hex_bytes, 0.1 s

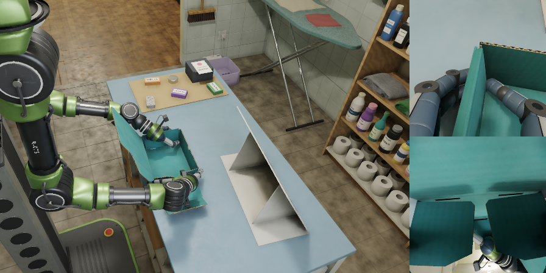R -50 989 807, -29 62 73, -93 0 -37, 126, tips 0 -95 132, 12 93 134, -12 105 126. L -70 1002 1026, 67 65 35, 45 2 -89, 16, tips 0 19 143, 12 -14 147, -12 -14 147. Base. Camera 1025, 4 69 72, 100 -6 0

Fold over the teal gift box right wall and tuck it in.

80080080080080080000080080080080080080080080080080C7FF7EC7E67E181BD918007F47FC800800800800800800800800800
